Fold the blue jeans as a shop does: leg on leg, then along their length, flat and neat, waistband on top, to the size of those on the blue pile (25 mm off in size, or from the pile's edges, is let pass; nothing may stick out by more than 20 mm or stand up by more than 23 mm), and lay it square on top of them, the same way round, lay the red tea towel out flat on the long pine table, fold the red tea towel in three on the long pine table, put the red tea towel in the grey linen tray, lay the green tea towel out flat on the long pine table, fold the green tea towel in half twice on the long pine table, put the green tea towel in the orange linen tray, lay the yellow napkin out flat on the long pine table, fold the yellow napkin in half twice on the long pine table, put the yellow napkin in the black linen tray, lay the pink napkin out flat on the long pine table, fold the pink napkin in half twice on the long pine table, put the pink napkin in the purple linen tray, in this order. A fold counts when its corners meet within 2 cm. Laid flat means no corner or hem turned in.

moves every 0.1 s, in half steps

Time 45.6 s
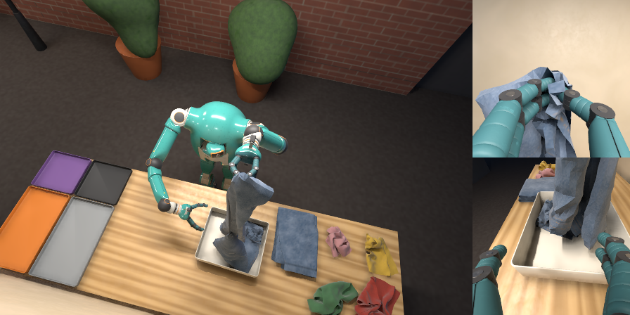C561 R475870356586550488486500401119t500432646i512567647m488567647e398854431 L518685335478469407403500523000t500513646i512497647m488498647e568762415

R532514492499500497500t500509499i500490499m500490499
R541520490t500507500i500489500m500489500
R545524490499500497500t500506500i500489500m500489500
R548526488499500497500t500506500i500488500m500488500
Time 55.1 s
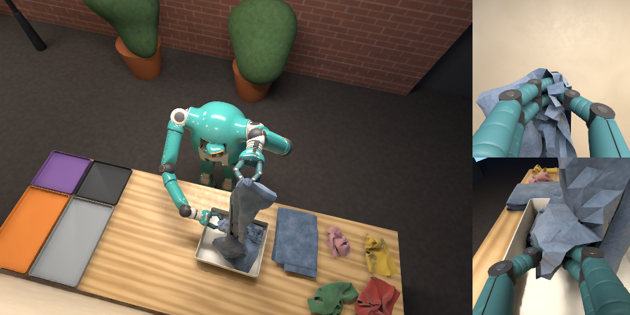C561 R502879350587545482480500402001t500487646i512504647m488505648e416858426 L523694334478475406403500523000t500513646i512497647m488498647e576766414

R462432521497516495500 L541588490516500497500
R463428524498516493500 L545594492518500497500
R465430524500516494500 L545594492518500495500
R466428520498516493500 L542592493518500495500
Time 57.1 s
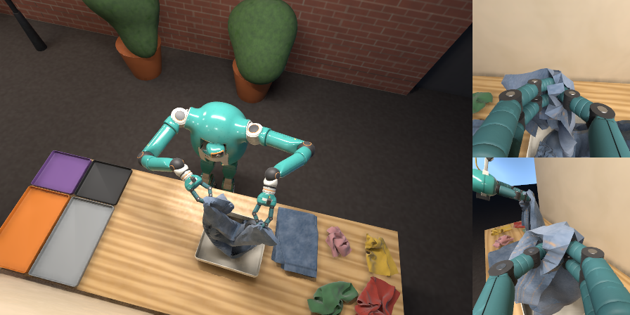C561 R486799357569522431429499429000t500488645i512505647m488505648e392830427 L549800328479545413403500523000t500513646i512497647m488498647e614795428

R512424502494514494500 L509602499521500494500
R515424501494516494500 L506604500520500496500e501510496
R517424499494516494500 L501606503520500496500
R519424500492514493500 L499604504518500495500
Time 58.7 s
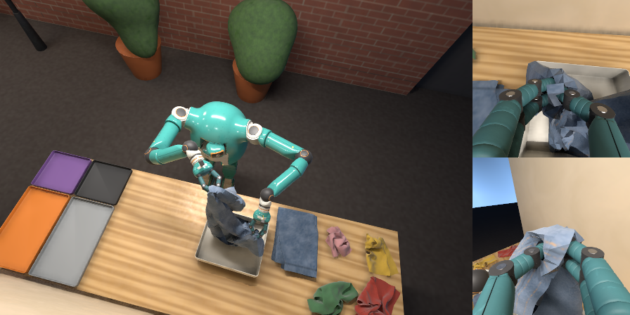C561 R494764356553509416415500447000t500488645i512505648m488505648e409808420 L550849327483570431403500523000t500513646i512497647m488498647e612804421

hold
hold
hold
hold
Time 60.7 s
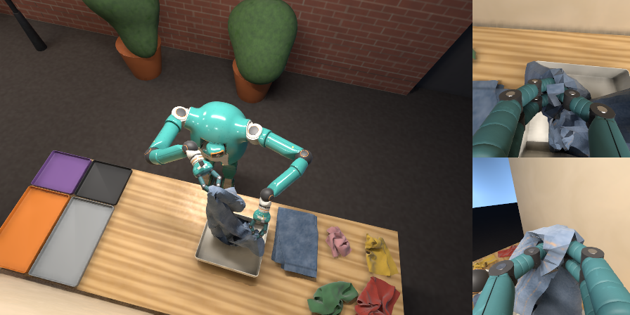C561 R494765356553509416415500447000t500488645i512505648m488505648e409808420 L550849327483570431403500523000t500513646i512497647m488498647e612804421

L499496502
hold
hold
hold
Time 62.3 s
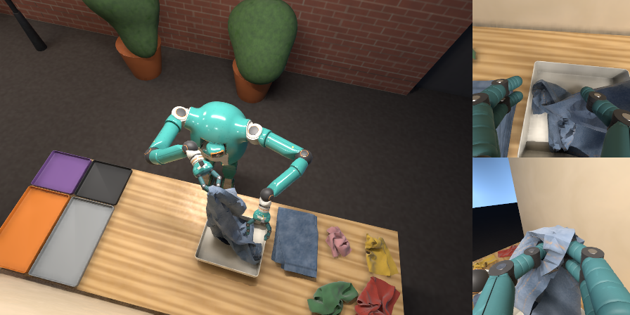C561 R494765356553509416415500447000t500488645i512505648m488505648e409808420 L550849327483570431403499523080t500549646i512453647m488453647e612804421

hold
L500500500
hold
hold
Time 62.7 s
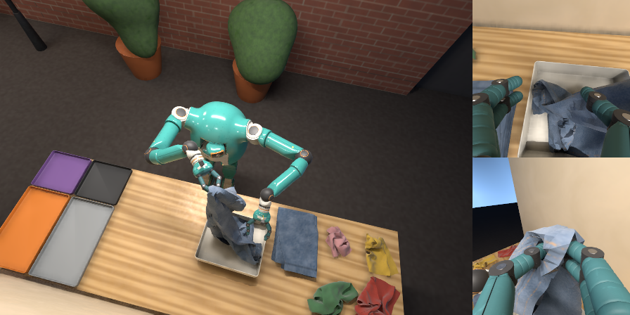C561 R494765356553509416415500447000t500488645i512505648m488505648e409808420 L550849327483570431403499523080t500549646i512453647m488453647e612804421

hold
hold
hold
hold
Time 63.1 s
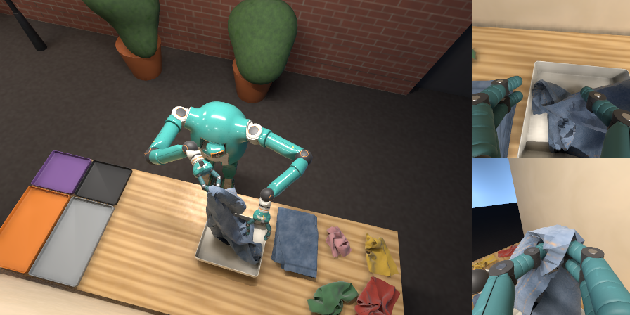C561 R494765356553509416415500447000t500488645i512505648m488505648e409808420 L550849327483570431403499523080t500549646i512453647m488453647e612804421

hold
hold
hold
hold
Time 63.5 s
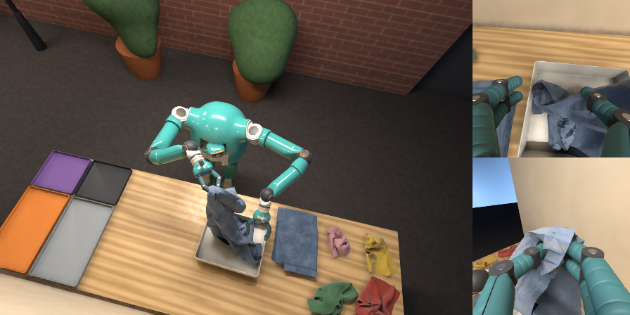C561 R494765356553509416415500447000t500488645i512505648m488505648e409808420 L550849327483570431403499523080t500549646i512453647m488453647e612804421

L504490506498504499500
L511478510496508501500
L520458515491512503500
L526440517487518506500
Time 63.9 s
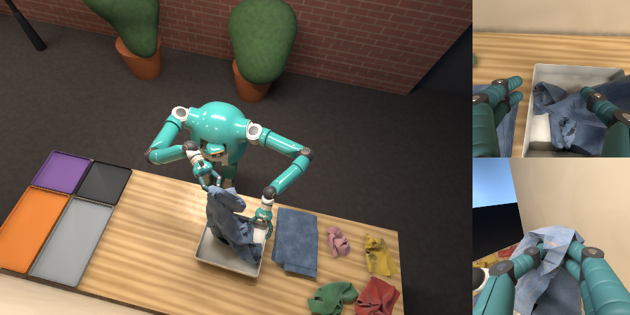C561 R494765356553509416415500447000t500488645i512505648m488505648e409808420 L552844329479568429404500528080t500549646i512453647m488453647e615802426

L531426521485522508500
L532420525483526507500
L529422528483528507500
L522428528482528509500
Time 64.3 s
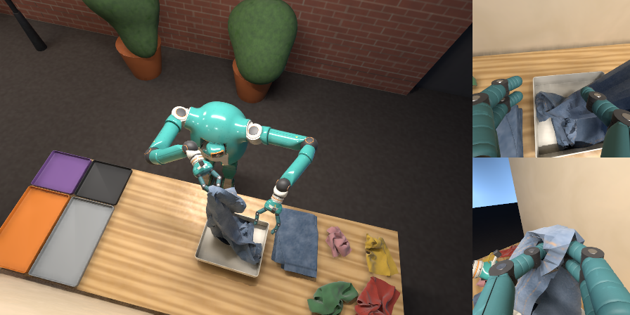C561 R494765356553509416415500447000t500488645i512505648m488505648e409808420 L558827334462557427411499545080t500549646i512453647m488452647e621797439

L516434528482526511500
L512438527482524515500
L510446528484524518500
L507452530484526518500
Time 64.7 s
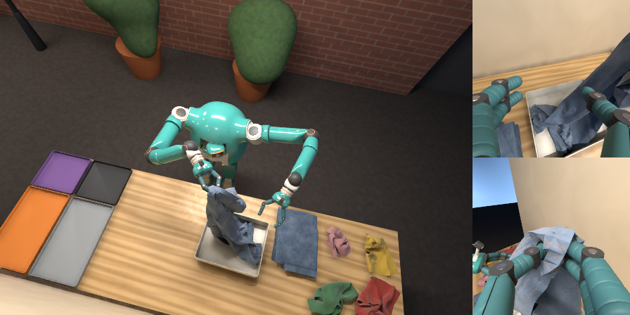C561 R494765356553509416415500447000t500488645i512505648m488505648e409808420 L561814340444543429421497561080t500549646i512453647m488452647e623795450

L503452530483526520500
L498452531483524520500
L493454534483524520500
L491454533483526520500
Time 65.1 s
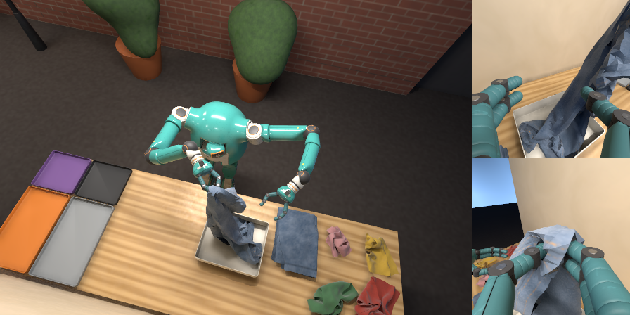C561 R494765356553509416415500447000t500488645i512505648m488505648e409808420 L560803347427526437434496575080t500549646i512453647m488452647e625794456

L488458530485526520500
L485464527485524520500
L485476520487518515500
L489484515491512510500
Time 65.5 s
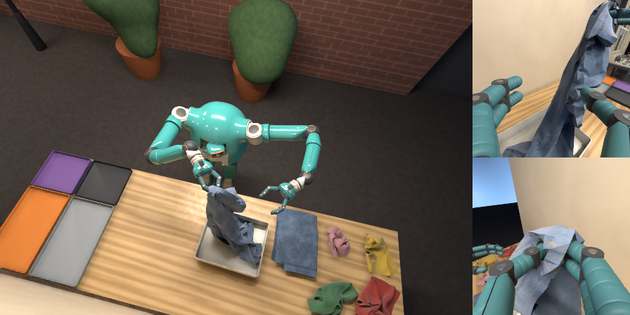C561 R494765356553509416415500447000t500488645i512505648m488505648e409808420 L557795353415509448447497585080t500549646i512453647m488452647e625795456

L491488514493510508500e503510497
L491488514495510509500e506518496
L489488513495510509500e504522493
L490490511494508506500e504522493
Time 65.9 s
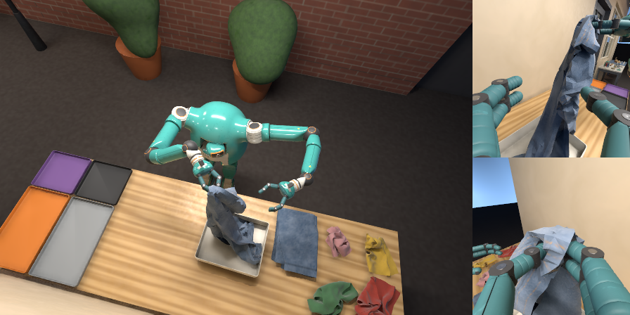C561 R495764356553508416415500447000t500488645i512505648m488505648e409808420 L555792356411501454454497589080t500549646i512453647m488452647e626799455

R498500499 L490494511494508506500e504526493
L489488513494508506500e504524495
L489496513496508505500e502526492
L489494513496508507500e502526492
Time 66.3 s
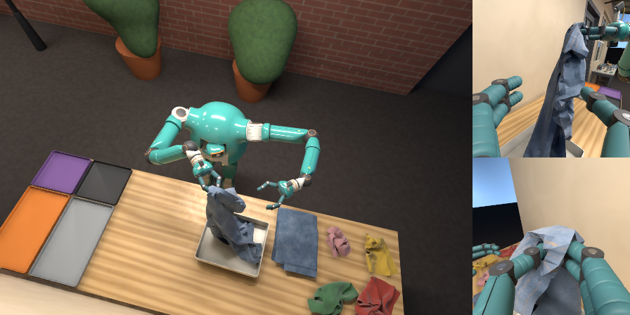C561 R494765356553509416415500447000t500488645i512505648m488505648e409809420 L553791359409495459459499591080t500549646i512453647m488452647e626804454

L487492513496508507500e502524492
L491494510496506505500e502516494
L494498504e499506496
hold
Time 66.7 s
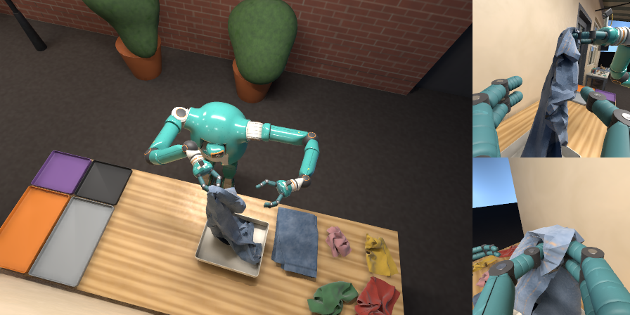C561 R494764356553508416415500447000t500488645i512505648m488505648e409808420 L551790361408491463463500593080t500549646i512453647m488452647e627808453

hold
hold
hold
hold
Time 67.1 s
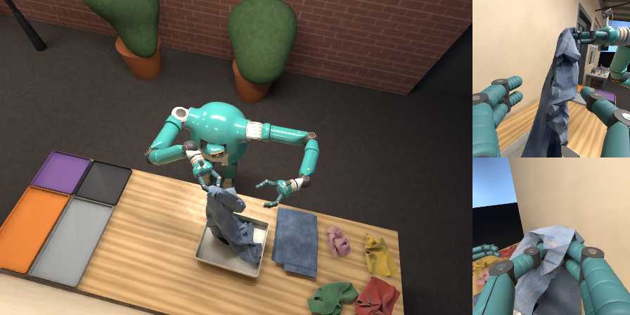C561 R494765356553509416415500447000t500488645i512505648m488505648e409808420 L551790360407491463463500593080t500549646i512453647m488452647e627808453

hold
hold
hold
hold
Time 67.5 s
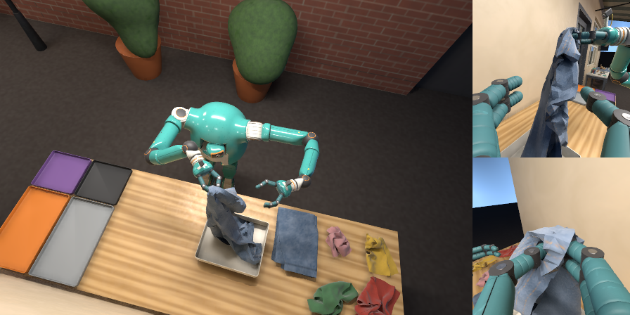C561 R494765356553509416415500447000t500488645i512505648m488505648e409808420 L551790360407491463463500593080t500549646i512453647m488452647e627808453

hold
hold
hold
hold
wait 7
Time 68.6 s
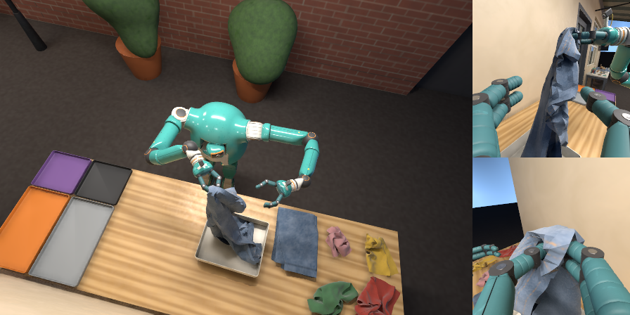C561 R494765356553509416415500447000t500488645i512505648m488505648e409808420 L551790360407491463463500593080t500549646i512453647m488452647e627808453

R499486502499502497500
R499472504495504496500
R497450510491504495500
R491434514487506494500
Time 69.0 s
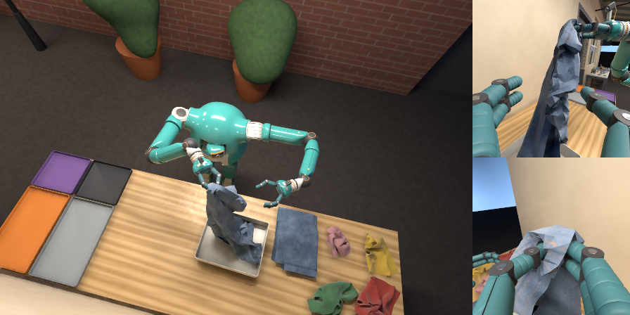C561 R494757357551504414414500449000t500488645i512505648m488505648e410806420 L551790360407491463463500593080t500549646i512453647m488452647e627808453

R489414520484510492500
R489404522482510492500
R488402523480510491500
R486406525480510489500
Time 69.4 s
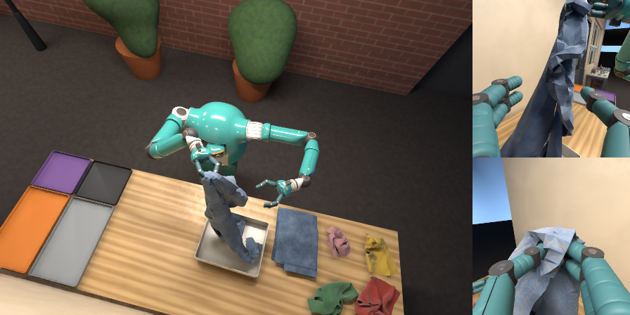C561 R491737361545490411411499455000t500489645i512505648m488505648e412796421 L551790360408491463463500593080t500549646i512453647m488452647e627808453

R486406525482510490500
R485404527482510492500
R483404526480510491500
R481406525480510491500
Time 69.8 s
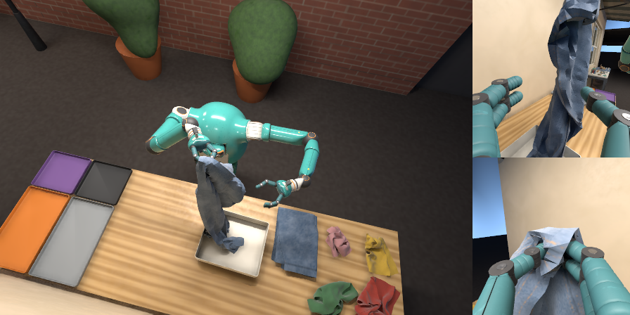C561 R487716367537475410408500462000t500489645i512505648m488505648e415787424 L551790360407491463463500593080t500549646i512453647m488452647e627808453

R479408525482510492500
R477406526481510494500
R472406529480510496500
R469406530481510494500e512464521
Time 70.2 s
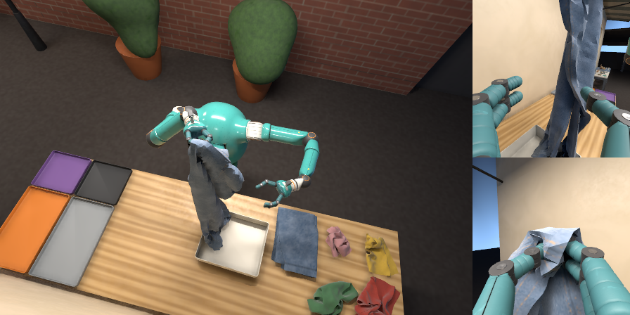C561 R482696372529463412405499469000t500489645i512505648m488505648e417777429 L551790360407491463463500593080t500549646i512453647m488452647e627808453

R465406531483508494500e514464521
R463406530482508496500
R455406527481510494500
R453408527481510494500
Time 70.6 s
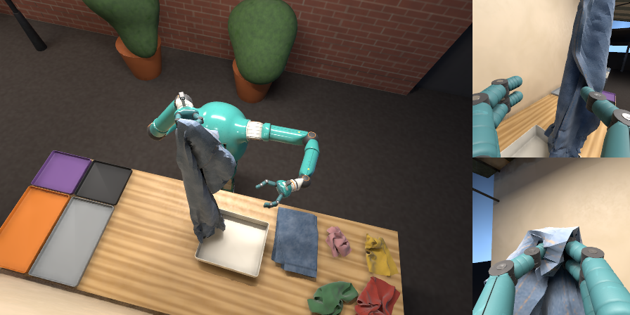C561 R473676378522451416403500475000t500489645i512505648m488505648e420768434 L551790360407491463463500593080t500549646i512453647m488452647e627807453

R458418524483508494500
R462434519487506496500
R472452514488504498500
R484468510492504499500
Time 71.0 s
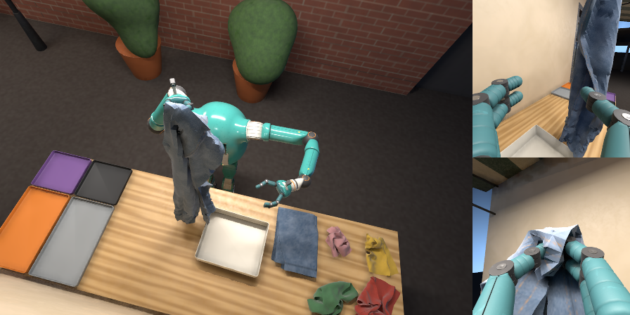C561 R465663382518443419402500479000t500489645i512505648m488505648e421762439 L551790360407491463463500593080t500549646i512453647m488452647e627807453

R494484504
hold
hold
hold
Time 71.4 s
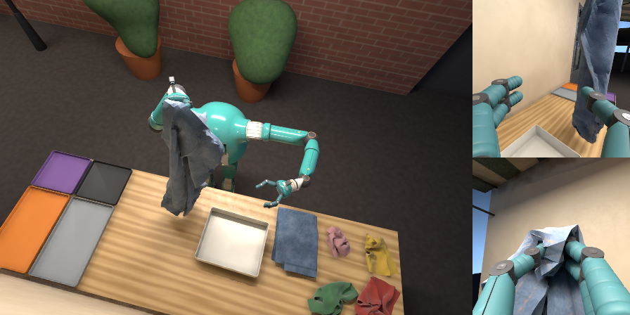C561 R465662383517443420402500480000t500489645i512505648m488505648e421761440 L551790360407491463463500593080t500549646i512453647m488452647e627807453

R500498500498500499500
hold
hold
R499496502498500499500
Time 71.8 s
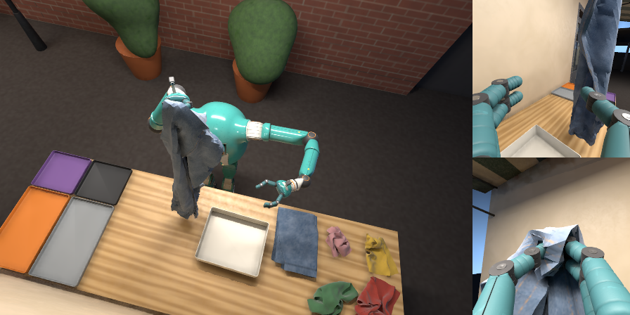C561 R465662383517443420402500480000t500489645i512505648m488505648e421761440 L551790360407491463463500593080t500549646i512453647m488452647e627807453

hold
hold
R500498500
hold
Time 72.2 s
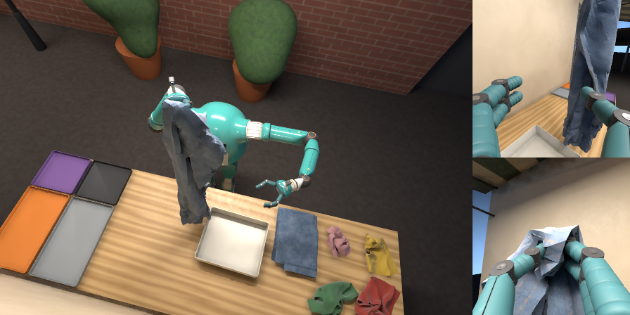C561 R465662383517443420402500479000t500489645i512505648m488505648e421761440 L551790360408491463463500593080t500549646i512453647m488452647e627807453

hold
hold
hold
hold
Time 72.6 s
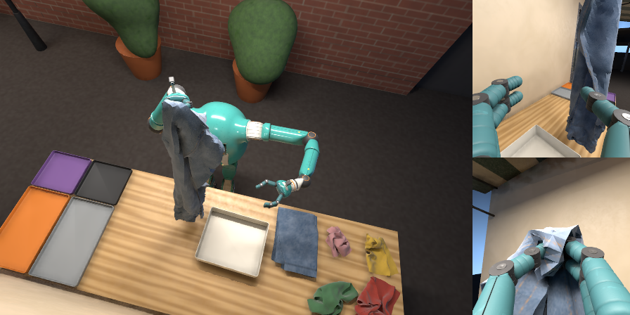C561 R465662383517443420402500479000t500489645i512505648m488505648e421761440 L551790360407491463463500593080t500549646i512453647m488452647e627807453

hold
hold
hold
hold
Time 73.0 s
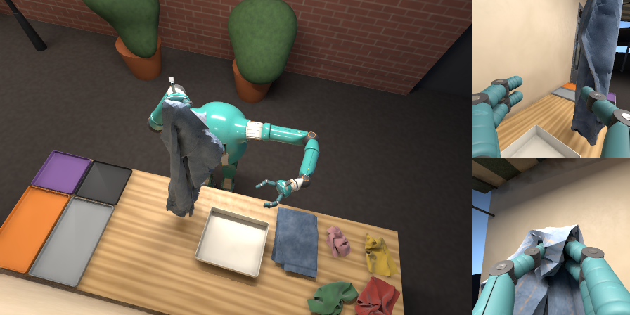C561 R465662383517443420402500479000t500489645i512505648m488505648e421761440 L551790360407491463463500593080t500549646i512453647m488452647e627807453

B496498500
B489494500
R500496506 B481490500
B473487499
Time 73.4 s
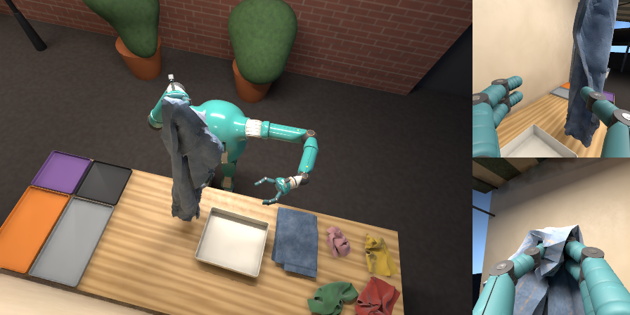C561 R463662388517443420402500480000t500489645i512505648m488505648e420762444 L549790366407491463463500593080t500549646i512453647m488452647e625807457

B466484499
B461481499
B455478500
B450475500
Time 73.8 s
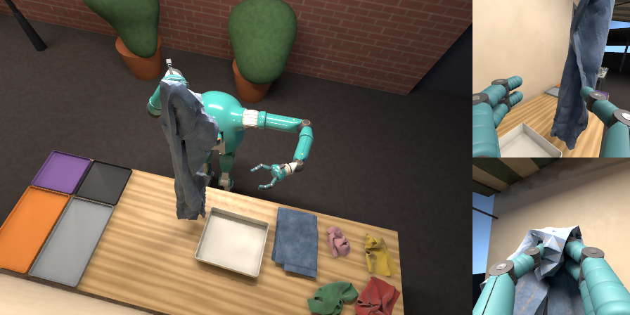C561 R459662407517443420402500480000t500489645i512505648m488505648e416761463 L545790385407491463463500593080t500549646i512453647m488452647e621807475

B446473499
B443471499
B440470499
B438469499
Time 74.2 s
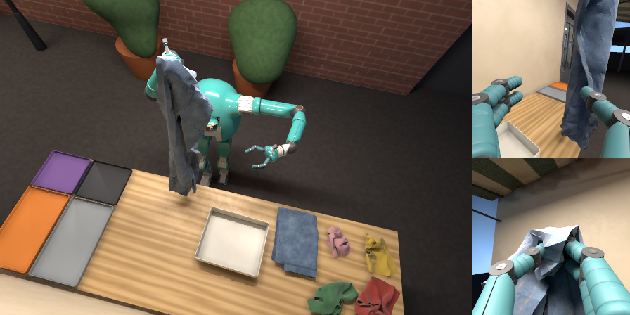C561 R452662436516443420402500480000t500489645i512505648m488505648e409761490 L537790413407491464463500593080t500549646i512453647m488452647e615807502

B437469499
B437469499
B437470499
B439470499
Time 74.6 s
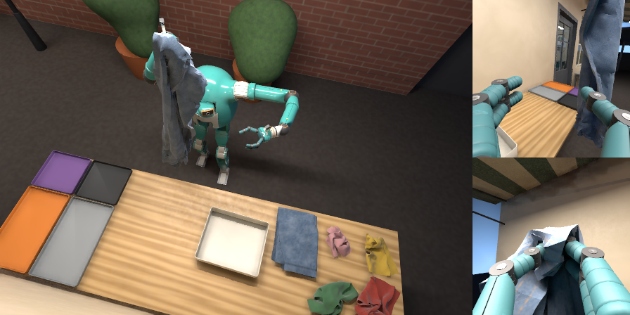C561 R444662466516443420402500480000t500489645i512505648m488505648e402761520 L530790443407491464464500593080t500549646i512453647m488452647e608807531

B443471499
B446473499
B450476499
B455478499
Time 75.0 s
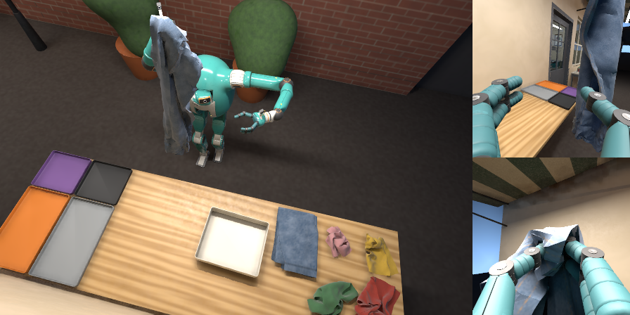C561 R438662491516443420402500481000t500489645i512505648m488505648e396762546 L524790468407491464464500593080t500549646i512453647m488452647e602807557

B461481500
B468484500
B475487500
B481491499
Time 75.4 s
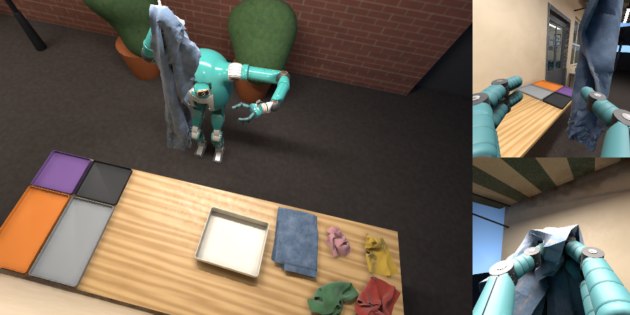C561 R435662506516443420402500481000t500489645i512505648m488505648e392761562 L521790483407491464464500593080t500549646i512453647m488452647e598807573

B488494500
hold
hold
hold
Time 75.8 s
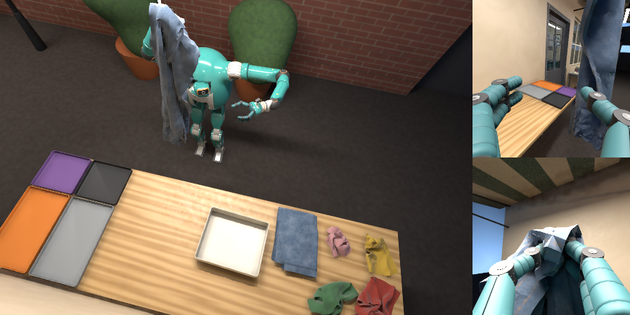C561 R435662508516443420402500481000t500489645i512505648m488505648e391761566 L520790484407491464464500593080t500549646i512453647m488452647e597807576

hold
hold
hold
hold
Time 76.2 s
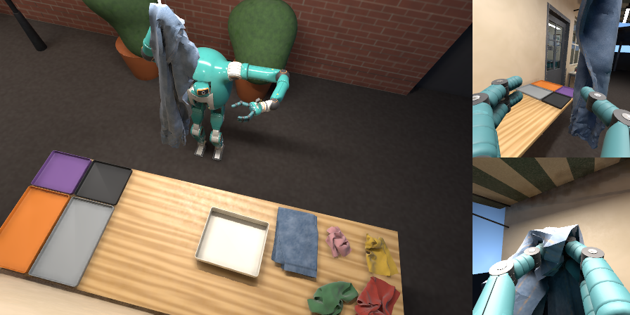C561 R435662508516443420402500481000t500489645i512505648m488505648e392761565 L520790485407491464464500593080t500549646i512453647m488452647e597807576

hold
hold
hold
hold
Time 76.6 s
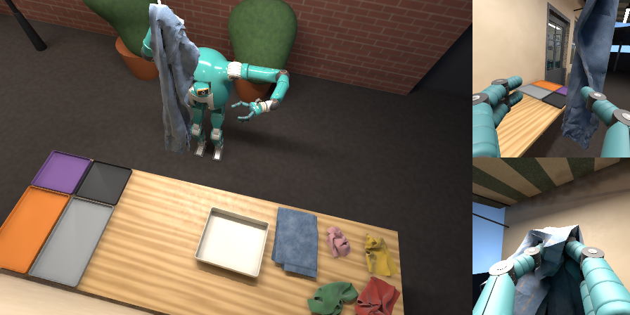C561 R435662508516443420402500481000t500489645i512505648m488505648e391761565 L520790484407491464464500593080t500549646i512453647m488452647e597807576

hold
hold
R501498498
hold
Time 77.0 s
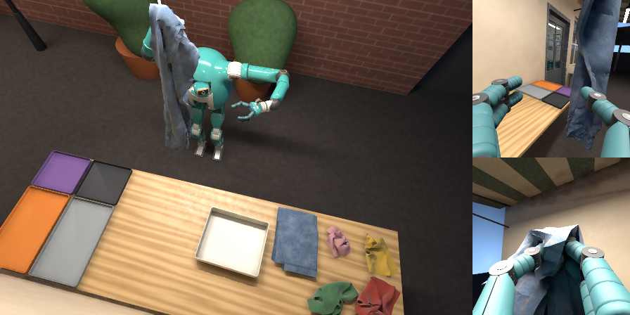C561 R435662507516443420402500481000t500489645i512505648m488505648e392761565 L520790484407491464464500593080t500549646i512453647m488452647e597807576

hold
hold
hold
hold
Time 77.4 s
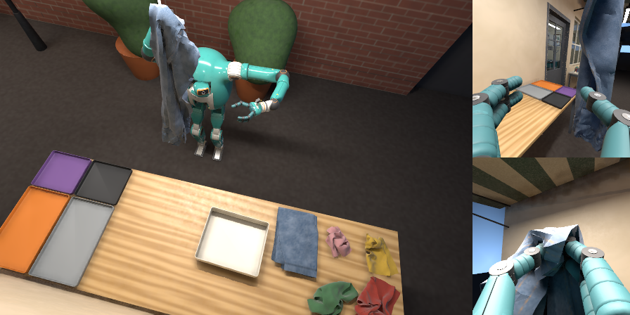C561 R435662507516443420402500481000t500489645i512505648m488505648e392761565 L520790485407491464464500593080t500549646i512453647m488452647e597807576

hold
R499508497502500501500
R500522494504502501500
R497542484506502500500
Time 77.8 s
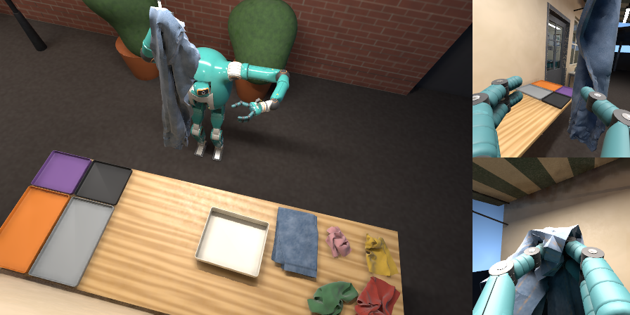C561 R435666506516445418402500481000t500489645i512505648m488505648e390763565 L520790485407491464464500593080t500549646i512453647m488452647e597807576

R496560480510502501500
R495578477514504502500
R495590477516504501500
R493596475518504502500
